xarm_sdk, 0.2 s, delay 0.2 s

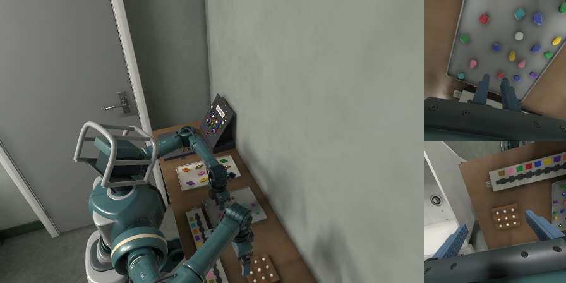R 353 -326 237, 0 0 -100, 0 100 0, 110. L 404 20 63, 0 0 -100, 20 -98 0, 23. Base. Camera 157 -792 1124, 21 75 -63, 95 -31 -5
right.set_servo_cartesian([353.2, -325.7, 236.8, -180.0, 0.0, 180.0])
right.set_gripper_position(850)
left.set_servo_cartesian([403.7, 19.9, 63.3, 179.9, 0.1, 11.7])
left.set_gripper_position(177)
base.move(0.0, 0.0, 0.0)

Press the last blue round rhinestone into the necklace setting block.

right.set_servo_cartesian([353.2, -325.6, 236.8, -180.0, 0.0, 180.0])
left.set_servo_cartesian([409.2, -36.3, 52.8, 179.8, -0.3, 12.7])
base.move(-0.1, 0.2, 0.0)
